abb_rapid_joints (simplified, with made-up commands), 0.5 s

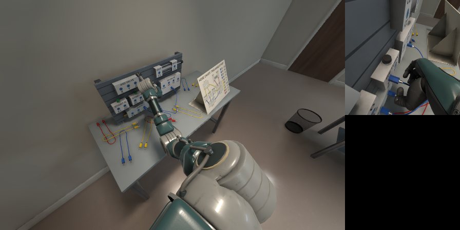R joints 36 15 17 78 -24 -85 81, 631 -473 919, 46 2 -89, -14 -99 -9, 15, tips 18 26 108, 17 68 108, 7 44 74, -10 41 65, -21 39 57. Torso joints 728. Base. Head -50 48. Camera 104 -65 1448, 43 -51 -74, -77 -64 0
MoveAbsJ [35.6,14.7,17.4,78.3,-24.2,-84.7,81.3], v10, fine, tool0;
g_MoveTo 14.6;
Set_thumb [17.5,26.3,107.6];
Set_index [17.1,67.8,107.7];
Set_middle [6.6,44.0,73.5];
Set_ring [-10.0,40.5,65.3];
Set_little [-21.5,39.3,57.3];
Set_torso [728.2];
Set_base [0.0,0.0,0.0];
Set_head [-50.1,47.9];

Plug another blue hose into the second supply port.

MoveAbsJ [35.3,14.8,17.7,80.2,-24.1,-86.2,80.4], v20, fine, tool0;
g_MoveTo 13.8;
Set_thumb [17.2,27.0,107.0];
Set_index [16.9,67.4,107.9];
Set_middle [6.6,44.0,74.2];
Set_ring [-10.1,40.6,65.4];
Set_little [-20.7,39.3,59.7];
Set_head [-49.9,47.9];
